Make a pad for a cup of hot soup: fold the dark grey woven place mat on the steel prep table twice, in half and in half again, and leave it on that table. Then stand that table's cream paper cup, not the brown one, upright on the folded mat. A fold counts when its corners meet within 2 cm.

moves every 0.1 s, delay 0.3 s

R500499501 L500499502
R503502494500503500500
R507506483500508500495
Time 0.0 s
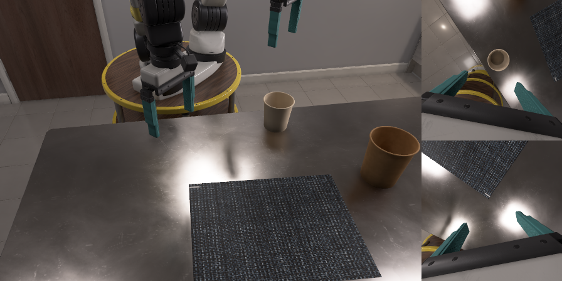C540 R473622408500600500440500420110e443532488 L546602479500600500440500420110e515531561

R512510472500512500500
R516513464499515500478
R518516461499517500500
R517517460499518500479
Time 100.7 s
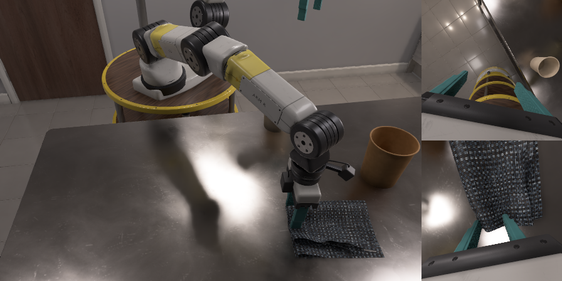C540 R546671378500600504501504400052e492590444 L576602527500600500440500420110e512527588

R499502500495500501508
hold
R499503498499500500518
R498503496
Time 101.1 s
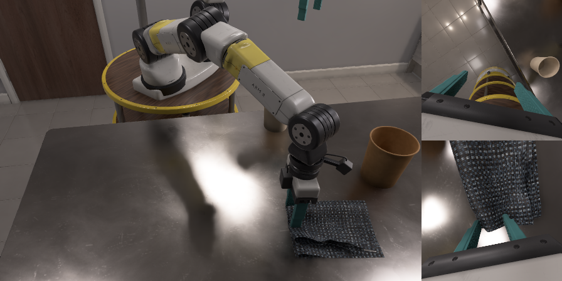C540 R546671378500600498501498400052e491584446 L576602527500600500440500420110e512527588

R499503496499500500523
R499500496
R499501495500500500511
R499501494
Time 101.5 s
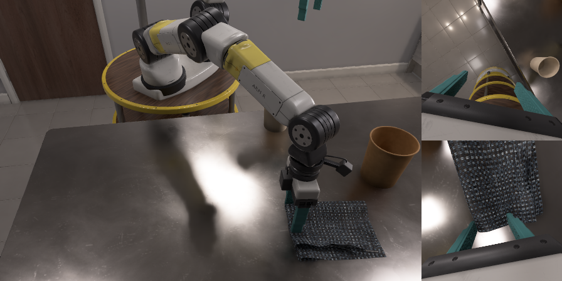C540 R546672377500600497501497400081e491585446 L576602527500600500440500420110e512527588

R499501495500500500511
R499502496
R499502496
R499503497
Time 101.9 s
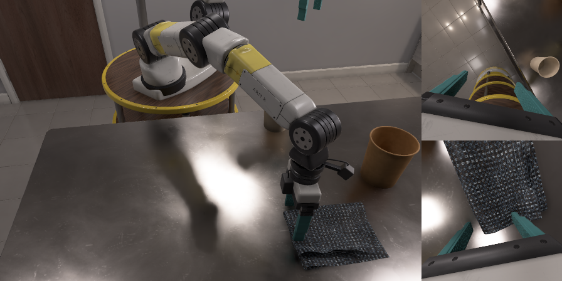C540 R546672374500600497501497400102e492588445 L576602527500600500440500420110e512527588

R498503498
hold
hold
hold
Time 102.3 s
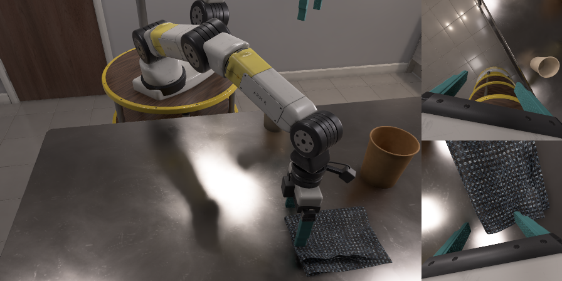C540 R546672372500600496501496400102e493591444 L576602527500600500440500420110e512527588

R499495502
R498489502501499500474
R498483503501495500500
R497479504501492500460
R495479506501490500460
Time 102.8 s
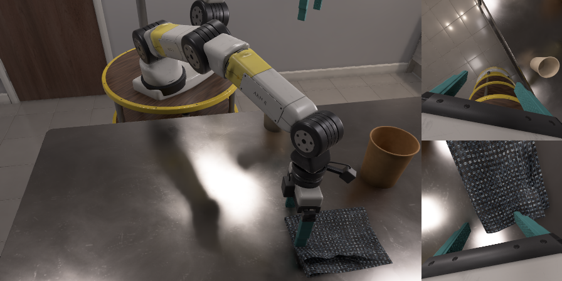C540 R546669372500600497503497400102e493591444 L576602527500600500440500420110e512527588

R493483507501491500460
R495493506501494500460
R497503505501497500460
R499505504500499500460
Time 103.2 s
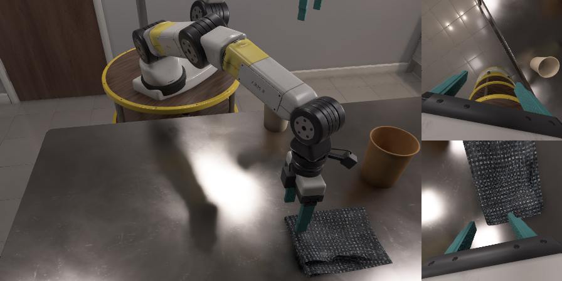C540 R544662374500600498516498401062e491586445 L576602527500600500440500420110e512527588

R499501502500500500474
R499498502
hold
hold
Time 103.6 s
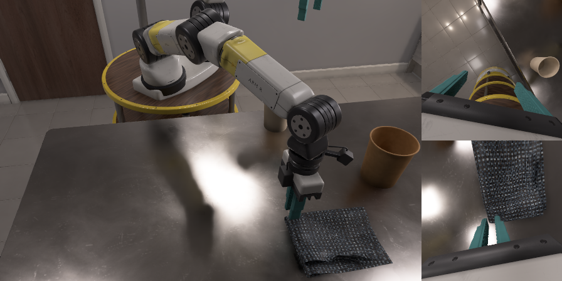C540 R543663374500600499518499402008e490585445 L576602527500600500440500420110e512527588

hold
R500502501
R500505500
R500507499
R500507497
R501507496499500500500
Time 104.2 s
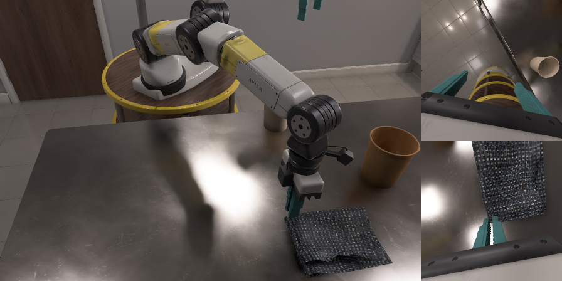C540 R544664374500600499518499402008e490586445 L576602527500600500440500420110e512527588

R501507495
R501507496
R500507496
R500506497
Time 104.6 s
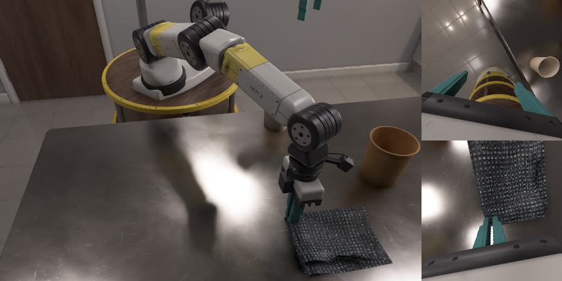C540 R544667372500600499518499402008e492590444 L576602527500600500440500420110e512527588

R499505499
R499503501499499500500
hold
R499502501500500500500
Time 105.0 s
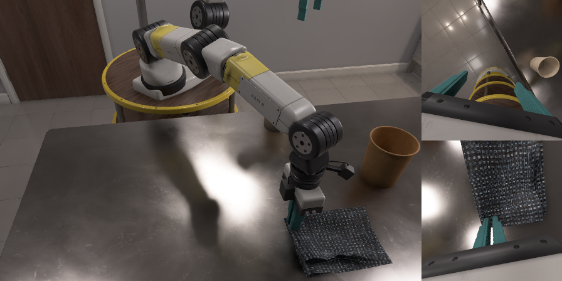C540 R545670370500600499518499402008e493595443 L576602527500600500440500420110e512527588

hold
hold
R499502502
R499502502500500500514
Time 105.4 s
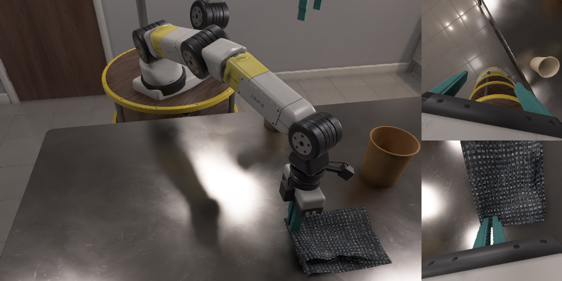C540 R545671370500600498518498402008e493595443 L576602527500600500440500420110e512527588

R499503503
R499503503499500500532
R499503504
R499503504500500500540
R499504504500500500538
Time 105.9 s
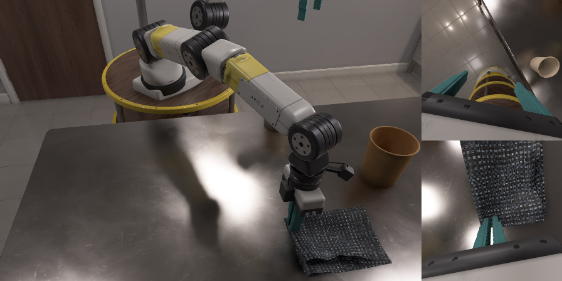C540 R545671370501600498518498402009e492594443 L576602527500600500440500420110e512527588

R499504504500500500535
R499503504
R499504504500499501516
R499504504
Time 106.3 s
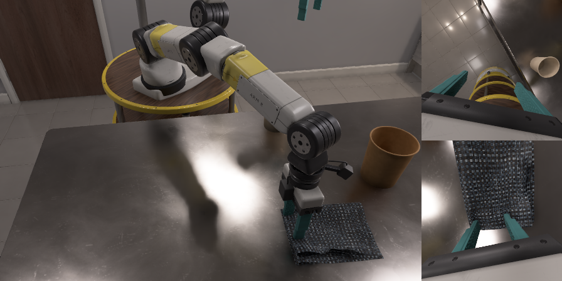C540 R544670371501600498518498402076e492592443 L576602527500600500440500420110e512527588

R499504504499500500513
hold
R499504503
R499503503
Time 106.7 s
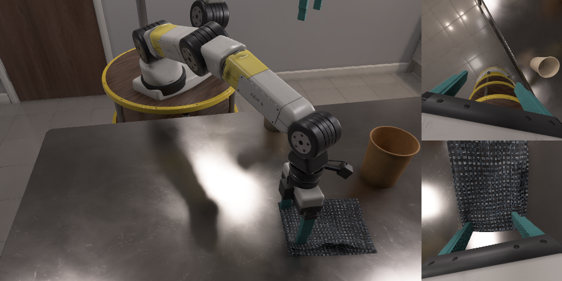C540 R544671372501600499518499402104e492591443 L576602527500600500440500420110e512527588

R499503503
hold
hold
hold
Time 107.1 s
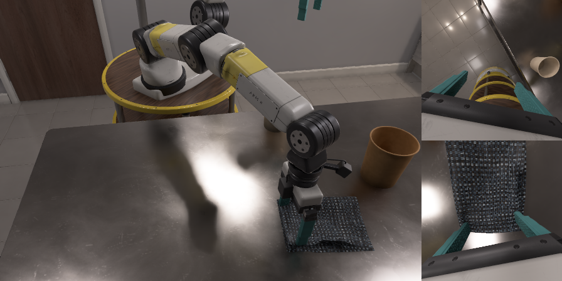C540 R544671373501600499518499402104e491590443 L576602527500600500440500420110e512527588

R499493502
R499485502
R500475504499501499500
R501467506500503497504
R503461510501507493500
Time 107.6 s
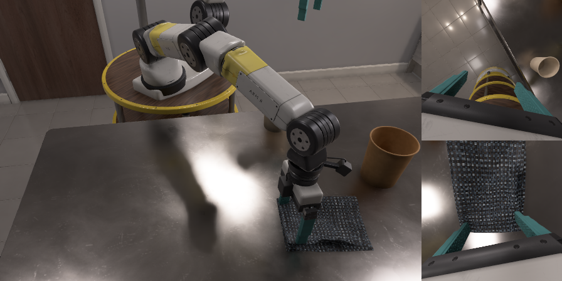C540 R544667373501600499518499402104e491588444 L576602527500600500440500420110e512527588

R503462513501509491506
R503468514501508492500
R502477514501507493500
R501487509501504496500
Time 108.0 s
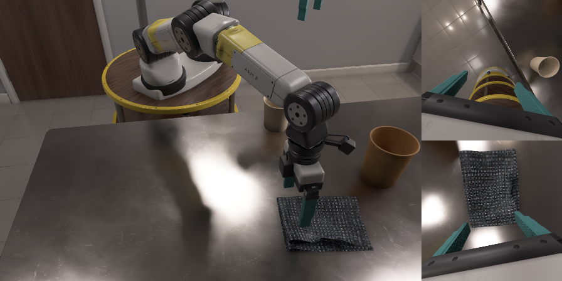C540 R545653376509600499509498400110e486577447 L576602527500600500440500420110e512527588

hold
hold
R500500501
R499497503
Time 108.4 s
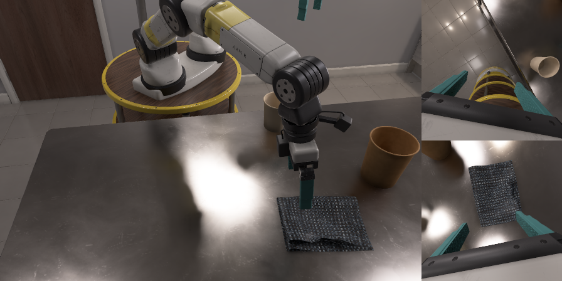C540 R546646380515599499502499400110e482570450 L576602527500600500440500420110e512527588

R497488510
R494478519
R490473532500499499500
R488475543501498498500
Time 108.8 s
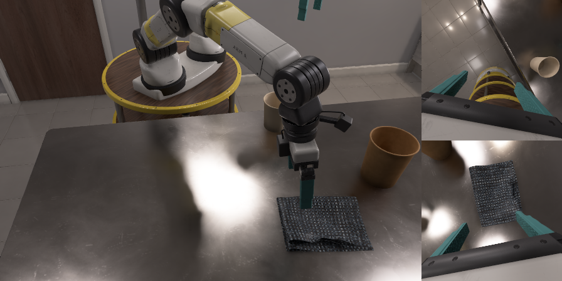C540 R546645381515599500503499400110e481568451 L576602527500600500440500420110e512527588

R488480548502494494500
R490484549504489490500
R490487549505487488500
R490489550505487488500
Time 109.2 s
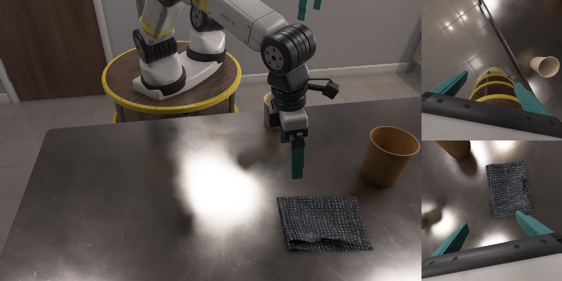C540 R541635398520598501507500400110e470551462 L576602527500600500440500420110e512527588

R491491551505486488500
R492494551505486487500
R493497551505486487500
R494499551505486488500
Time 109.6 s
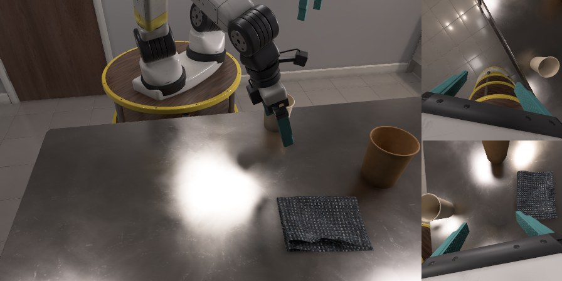C540 R537630419535593513527503404110e456541473 L576602527500600500440500420110e512527588

R496503551505486488500
R498508551505487487500
R502515548505488488500
R505521543504489490500
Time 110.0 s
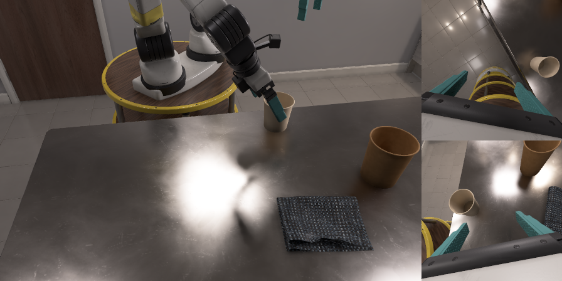C540 R534631444549582529549502413110e447535481 L576602527500600500440500420110e513527588

R508524532503493494500
R508523520
R505514511
hold
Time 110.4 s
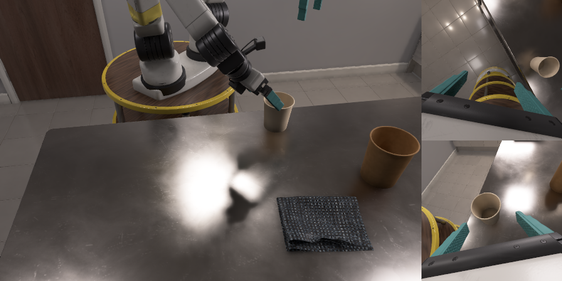C540 R536639459554575539559500419110e446536480 L576602527500600500440500420110e513527588

hold
hold
hold
hold
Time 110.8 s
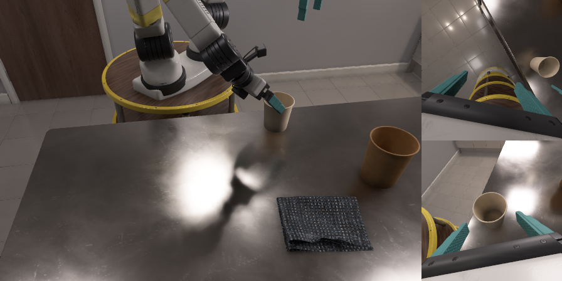C540 R538643462554574540559500420110e447537478 L576602527500600500440500420110e512527588

hold
R500500500
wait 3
R505507505
R511515510
R515520513
